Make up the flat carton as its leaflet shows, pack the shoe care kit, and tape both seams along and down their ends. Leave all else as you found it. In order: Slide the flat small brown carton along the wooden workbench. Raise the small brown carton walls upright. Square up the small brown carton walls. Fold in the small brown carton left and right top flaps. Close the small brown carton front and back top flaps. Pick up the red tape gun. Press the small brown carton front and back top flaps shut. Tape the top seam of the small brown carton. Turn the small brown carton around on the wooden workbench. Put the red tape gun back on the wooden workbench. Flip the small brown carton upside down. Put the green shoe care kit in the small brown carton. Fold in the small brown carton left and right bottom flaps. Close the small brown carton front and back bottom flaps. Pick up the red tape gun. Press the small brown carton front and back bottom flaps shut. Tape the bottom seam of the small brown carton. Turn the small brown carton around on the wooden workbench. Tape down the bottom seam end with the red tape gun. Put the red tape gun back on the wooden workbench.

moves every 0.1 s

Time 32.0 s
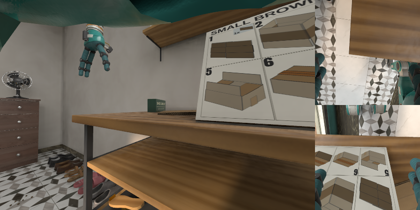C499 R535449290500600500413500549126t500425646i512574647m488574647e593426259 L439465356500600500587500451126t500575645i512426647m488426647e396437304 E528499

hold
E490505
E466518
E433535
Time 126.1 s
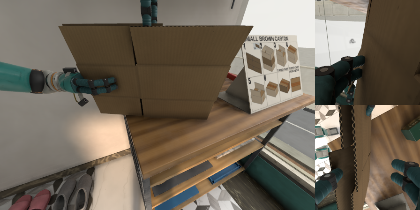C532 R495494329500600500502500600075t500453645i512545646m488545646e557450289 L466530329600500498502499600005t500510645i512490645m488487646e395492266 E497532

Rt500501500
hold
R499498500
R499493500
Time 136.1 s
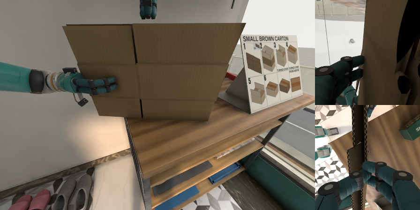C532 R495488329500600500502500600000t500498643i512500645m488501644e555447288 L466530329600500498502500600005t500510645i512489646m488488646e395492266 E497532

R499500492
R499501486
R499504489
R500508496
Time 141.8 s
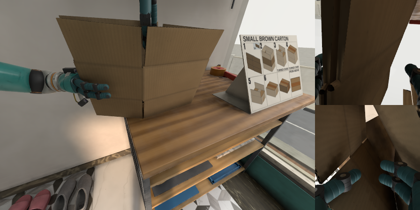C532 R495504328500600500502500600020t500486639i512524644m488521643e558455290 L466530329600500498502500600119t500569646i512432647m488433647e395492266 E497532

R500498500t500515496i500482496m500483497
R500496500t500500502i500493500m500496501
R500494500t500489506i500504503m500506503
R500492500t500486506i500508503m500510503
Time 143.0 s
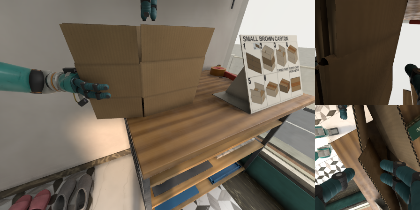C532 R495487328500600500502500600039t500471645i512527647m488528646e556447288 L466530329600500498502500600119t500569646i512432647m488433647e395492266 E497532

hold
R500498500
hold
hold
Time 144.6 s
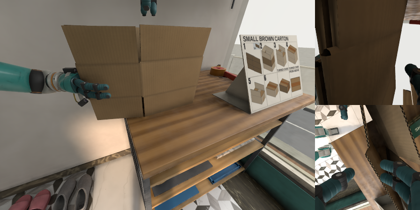C532 R495485328500600500502500600039t500471645i512527647m488528646e555446288 L466530329600500498502500600119t500569646i512432647m488433647e395492266 E497532

hold
hold
hold
hold
R506500504501495500500t500502500i500498500m500498500 L498500500t500503500i500497500m500497500
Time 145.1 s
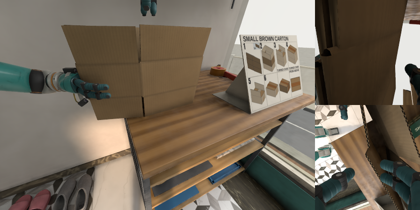C532 R495485328500600500502500600039t500471645i512527647m488528646e555446288 L466530329600500498502500600119t500569646i512432647m488433647e395492266 E497532

R512501508502490501500 L495500500t500506500i500494500m500493500
R516502509502487501500t500508498i500493499m500494499 L496497501500497500500
R516501509502487500500t500502500i500498500m500498500 L498494501500493500500
R516500509503488500500t500507499i500494499m500494499 L499492500500491500500
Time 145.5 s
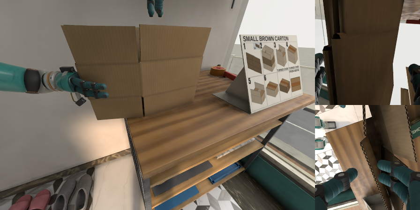C532 R501486332499600503484497599030t500476644i512523646m488524646e560446288 L465528329600500503497500600126t500575646i512426647m488425647e391491264 E497532

R516501509503488501500t500497501i500502500m500501500 L500492499500490500500
R516501508502487501500m500502501e515499499 L501492500500489500500
R516501508502487500500i500503501m500503501 L501492500500489500500
R515500508502488500500 L500491500500489500500
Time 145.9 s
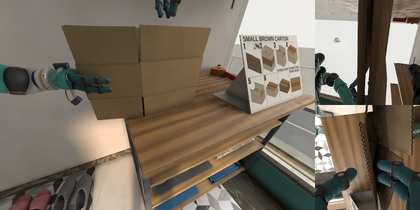C532 R508486335498600507466493594033t500474645i512524646m488524647e567447288 L465525329598500519481500598126t500575646i512426647m488425647e384488258 E497532

R514501508502489501500 L500493499500490500500
R509500506501493501500 L500496499500494500500
L500498500
R500500500
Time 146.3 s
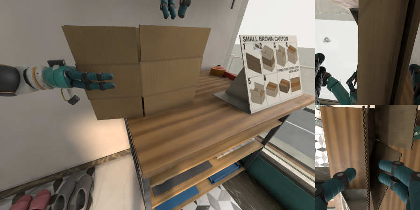C532 R512486338496600508456491589034t500474645i512525647m488525647e570448288 L465523329596500528472500596126t500575646i512426647m488425647e380487254 E497532

hold
R500502500t500503500i500495500m500496500
R500508501t500504500m500495500
R499516502t500504500i500494500m500495500
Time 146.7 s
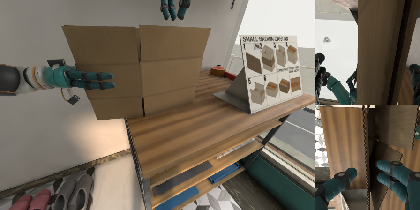C532 R512488338496600508456491590029t500476645i512522647m488522647e570448288 L465523329596500528472500596126t500575646i512426647m488425647e380487254 E497532

R499519502t500504500m500496500
R498519501t500502499i500498499
R499519501t500508498i500493498m500493498
R499519501t500501500i500498500m500498500
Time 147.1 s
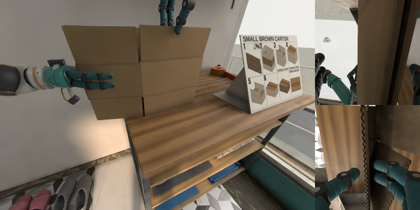C532 R511496339496600508456491590019t500481644i512517646m488517646e571453289 L465523329596500528472500596126t500575646i512426647m488425647e380487254 E497532

R500518501t500505499i500495499m500495499
R500517501t500498502i500503501m500502501
R499517502
R498516502t500498501
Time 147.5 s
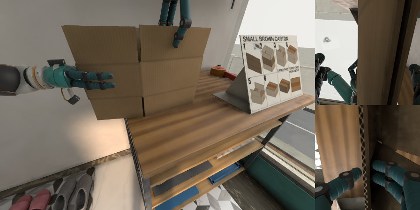C532 R511503339496600508456491590018t500482645i512516646m488516646e571457289 L465523329596500528472500596126t500575646i512426647m488425647e380487254 E497532

R499517502m500502500
R499518502e501505501
R500518501
R500516501
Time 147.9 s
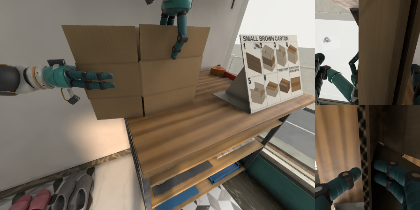C532 R511511340496600508456491590019t500481645i512518647m488518646e572460290 L465523329596500528472500596126t500575646i512426647m488425647e380487254 E497532

R500509500
R500503500
hold
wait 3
Rt500505500i500495500m500495500
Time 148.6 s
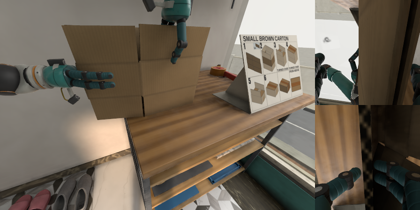C532 R511513340496600508456491590019t500481645i512518647m488518646e572461290 L465523329596500528472500596126t500575646i512426647m488425647e380487254 E497532

hold
Rt500505500i500495500m500495500
Rt500505500i500495500m500495500
Rt500505500i500495500m500495500
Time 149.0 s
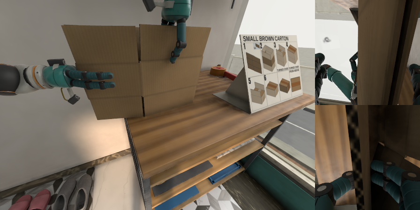C532 R511513340496600508456491590008t500487645i512512647m488512647e572461290 L465523329596500528472500596126t500575646i512426647m488425647e380487254 E497532

Rt500505500i500495500m500495500
Rt500505500i500494500m500495500
Rt500501500i500499500m500499500
Rt500510495i500492496m500492496
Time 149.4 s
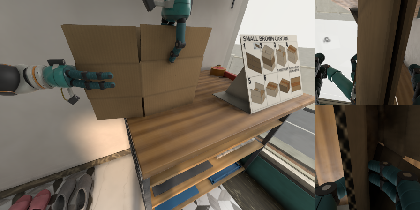C532 R511513340496600508456491590001t500491646i512509647m488509647e572461290 L465523329596500528472500596126t500575646i512426647m488425647e380487254 E497532

R500501500t500520488i500484491m500485492
Rt500526483i500479488m500479489
Rm500481490
Ri500479489m500480490 L500500500
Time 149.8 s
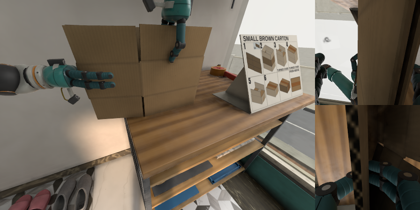C532 R511513340496600508456491590000t500493644i512508646m488507646e572461290 L465523329596500528472500596126t500575646i512426647m488425647e380487254 E497532

hold
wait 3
R500499500
hold
hold
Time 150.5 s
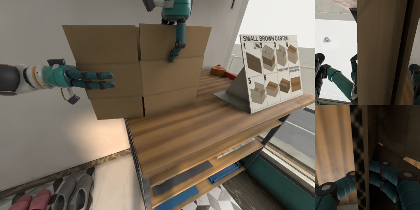C532 R511513340496600508456491590000t500493644i512508646m488507646e572461290 L465523329596500528472500596126t500575646i512426647m488425647e380487254 E497532

hold
L503500501
R500499499 L505500502
R501499498500499500500 L505500503
R502498497500498500500 L503500503500502500500
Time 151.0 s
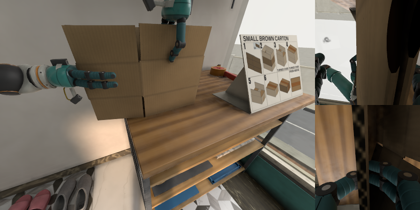C532 R511513340496600508456491589000t500493644i512508646m488507646e572461290 L467523330596500528472500596126t500575646i512426647m488425647e381487255 E497532

R503498496500498500500 L503500503500503500500
R503499496500498500500 L503500503500502500500
R503499496500498500500 L504500503500502500500
R503499496500498500500 L504500503500503500500
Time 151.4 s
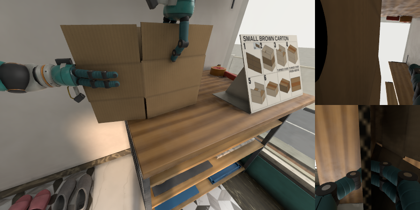C532 R512512338496600508453491588000t500493644i512508646m488507646e575461289 L468523331597500524476500597126t500575646i512426647m488425647e383488257 E497532

R503500496500498500500 L504500503500503500500
R502501496500497500500 L504501504500502500500
R502500496 L505500503500502500500
R502500496500498500500 L505500503500503500500
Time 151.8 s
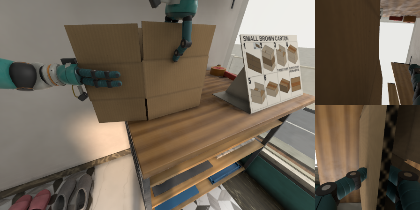C532 R513512336495600508451491587000t500493644i512508646m488506646e577461289 L470523333598500521479500598126t500575646i512426647m488425647e386488260 E497532

R502500496499497500500 L506500504500503500500
R502500496 L506500504500502500500
R501501496500498500500 L507500503500502500500
R501501496500497500500 L508499503500503500500
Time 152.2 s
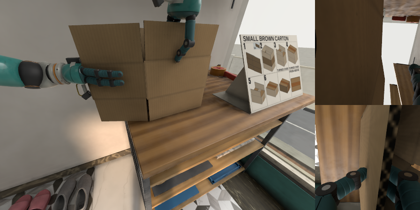C532 R514512335495600508449491585000t500493644i512508646m488506646e579461288 L472523334599500517483500599126t500575646i512426647m488425647e389489263 E497532

R501501495500497500500 L508499503500503500500i500499500
R501501495500497500500 L509499504500502500500
R501500495 L509499504500502500500e510498508
R501499496499498500500 L510499503500503500500m500501500
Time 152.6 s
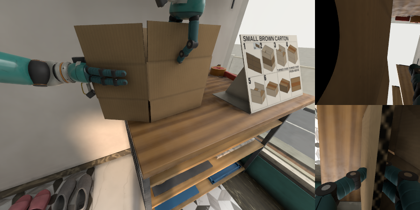C532 R516513333495600508446491584000t500493644i512508646m488506646e581461288 L474523335599500513487500599126t500575646i512425647m488425647e392489266 E497532

R500499496499497500500 L510499503500503500500
R500500495500497500500 L510501503500502500500i500501500
R500500495500497500500 L510500502501502500500
R500500496500497501500t500524486i500477488m500482491 L511499501500503500500m500500499
